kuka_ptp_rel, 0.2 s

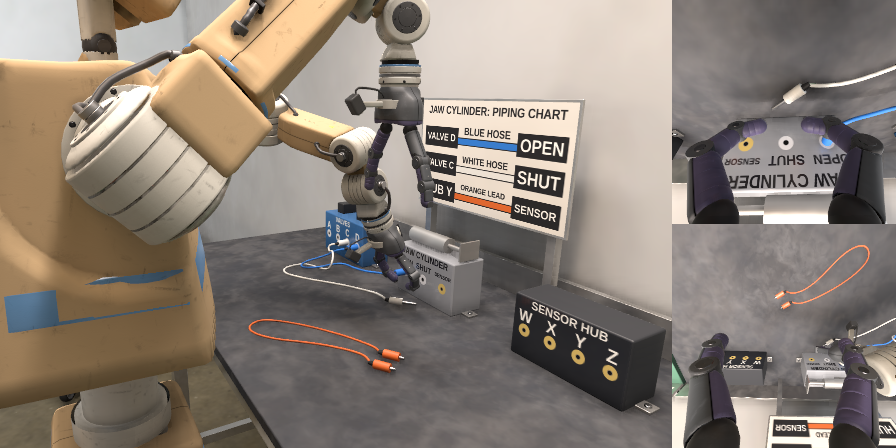R joints 135 -8 -114 66 -84 51 67, 404 -68 290, 0 0 -100, 0 100 0, 126, tips 0 -74 146, 0 74 147. L joints 95 2 -111 66 -62 -11 65, 554 106 47, 41 0 -91, -1 100 0, 36, tips 0 26 130, 0 -26 131. Torso joints 481. Base. Camera -28 -675 426, 46 85 -25, 88 -48 1

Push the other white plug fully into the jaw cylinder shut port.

L: PTP_REL {A1 -0.62, A2 -0.10, A3 -0.35, A4 -1.05, A5 0.72, A6 0.05, A7 -0.82}
L: GRIP(36.1)
